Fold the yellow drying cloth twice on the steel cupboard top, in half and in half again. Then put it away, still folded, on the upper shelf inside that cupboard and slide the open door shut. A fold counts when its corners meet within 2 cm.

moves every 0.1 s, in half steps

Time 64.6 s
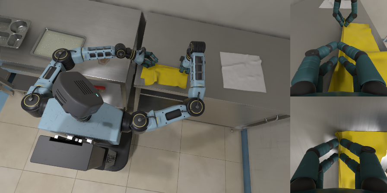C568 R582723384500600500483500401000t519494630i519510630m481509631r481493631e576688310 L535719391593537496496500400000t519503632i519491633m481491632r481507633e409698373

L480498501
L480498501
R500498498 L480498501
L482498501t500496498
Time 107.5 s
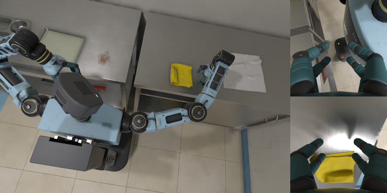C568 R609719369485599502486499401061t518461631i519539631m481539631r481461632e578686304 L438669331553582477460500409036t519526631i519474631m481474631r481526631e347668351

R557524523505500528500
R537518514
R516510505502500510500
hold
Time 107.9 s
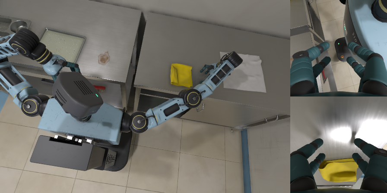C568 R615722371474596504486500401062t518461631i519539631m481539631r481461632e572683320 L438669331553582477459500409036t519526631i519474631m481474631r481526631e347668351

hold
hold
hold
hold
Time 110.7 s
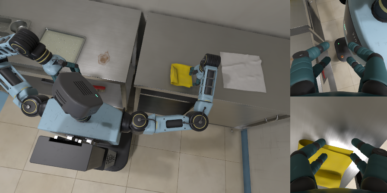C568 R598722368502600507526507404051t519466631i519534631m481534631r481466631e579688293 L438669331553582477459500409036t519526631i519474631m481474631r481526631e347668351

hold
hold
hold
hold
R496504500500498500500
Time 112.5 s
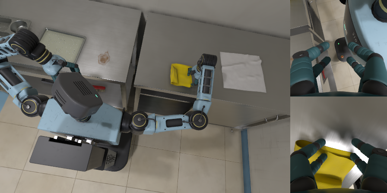C568 R598725369503600505528504404051t519466631i519534631m481534631r481466631e579689294 L438669331553582477459500409036t519526631i519474631m481474631r481526631e347668351

hold
R500504500498506498500t500494500i500506500m500507500r500494500
R502504502498512498500m500508500r500493500
R504504502498518498500m500509500r500492500
R504502502498518498500m500508500r500493500
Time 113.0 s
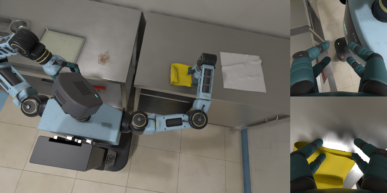C568 R598725370504600504522503403062t518461631i519539631m481538631r481462631e579689295 L438669331553582477459500409036t519526631i519474631m481474631r481526631e347668351

R504502502500516498500r500494500
R504502502500512500500
Rr500496501
R500502500
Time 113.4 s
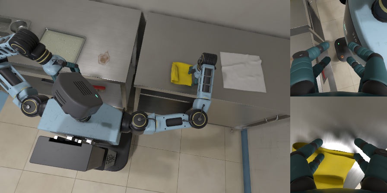C568 R599725370504600504516503401063t518460631i519539631m481542631r481459631e579689296 L438669331553582477459500409036t519526631i519474631m481474631r481526631e347668351

hold
Rm500500501
Rm500497500r500499500
Rm500496500
Rr500500501
Rm500497500r500501500
hold
R500500498m500499500r500501500
R502490498r500502500
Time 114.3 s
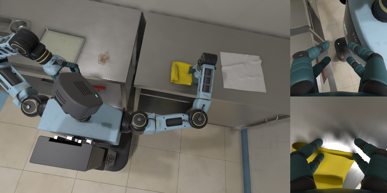C568 R599725370504600504516503401063t518460631i519539631m481539631r481459631e579689296 L438669331553582477459500409036t519526631i519474631m481474631r481526631e347668351

R506480496498502498500r500502501
R515470483498510500500
R525466469496518504500r500501500
R532468454496528508500
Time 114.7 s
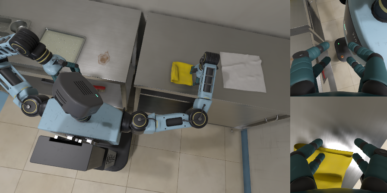C568 R601722369504600503512502401063t518460631i519539631m481539631r481460632e579689296 L438669331553582477459500409036t519526631i519474631m481474631r481526631e347668351

R536478450494532508500
R526486461496526506500
R515492475
hold
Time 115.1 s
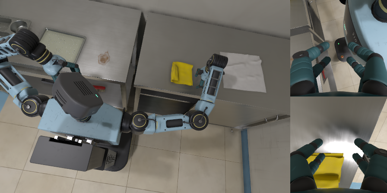C568 R606719362500600501498501400063t518460631i519539631m481539631r481461631e579688294 L438669331553582477459500409036t519526631i519474631m481474631r481526631e347668351

hold
hold
hold
R482494497498524498500t500489500i500512500m500512500r500488500
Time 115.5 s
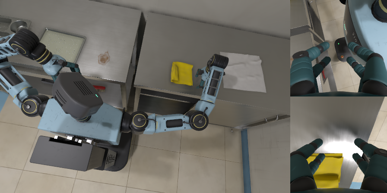C568 R606719362500600500497500400064t518460631i519540631m481540631r481460631e579688294 L438669331553582477459500409036t519526631i519474631m481474631r481526631e347668351

R464490498494548496500
R446486497492572496500t500491500m500510500r500490500
R438484497492586494500i500504500e498494500
R434484495492592492500e498494500
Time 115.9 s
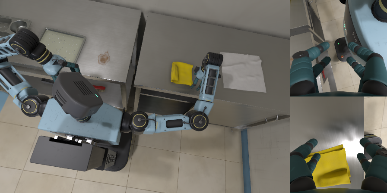C568 R598717362502600496461497408085t518449631i519551631m481550631r481449631e579688294 L438669331553582477459500409036t519526631i519474631m481474631r481526631e347668351

R432486495494594492500e500492502
R430492495494594490500
R430500495494594490500
R432506495493594488500
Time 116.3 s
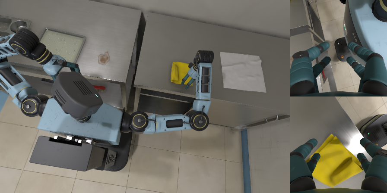C568 R588716361504600492421498439085t518449631i519551631m481551631r481449631e579687293 L438669331553582477459500409036t519526631i519474631m481474631r481526631e347668351

R434508495493592488500
R444514497496578490500
R456518498498560492500
R472516497498536496500
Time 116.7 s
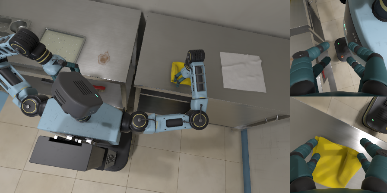C568 R580719361505599488403502475085t518449631i519551631m481551631r481449631e579687294 L438669331553582477459500409036t519526631i519474631m481474631r481526631e347668351

hold
hold
R496500498500502500500
R498500498
hold
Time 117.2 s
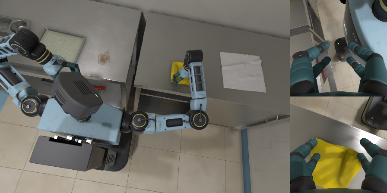C568 R578720360505599487402502480085t518449631i519551631m481551631r481449631e579688295 L438669331553582477459500409036t519526631i519474631m481474631r481526631e347668351

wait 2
R506500496500498500500t500506500i500494500m500495500r500505500
R514502493500496500500t500502500i500496500m500497500r500502500
R518506493500494500500t500509501i500485501m500486501r500513501
R516510493t500505500i500495500m500496500r500504500
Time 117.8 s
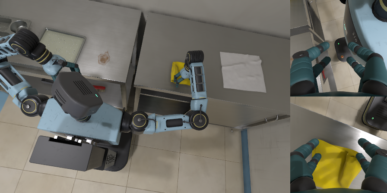C568 R580720360505599487402502479076t518453631i519545631m481546632r481453632e579688294 L438669331553582477459500409036t519526631i519474631m481474631r481526631e347668351

R510516496500496500500i500495500m500496500r500503500
R504520498t500503499m500498499r500502499
R500522498t500506499i500489499m500489499r500510499
R500520498t500501500i500499500m500498500r500503500
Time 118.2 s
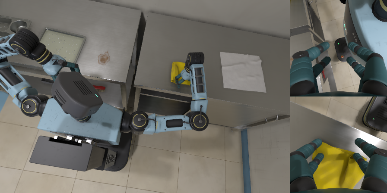C568 R582723360505599487403502477063t518460631i519539631m481540631r481459631e579688293 L438669331553582477459500409036t519526631i519474631m481474631r481526631e347668351

R500514498i500501500m500501500
hold
Rr500497500
hold
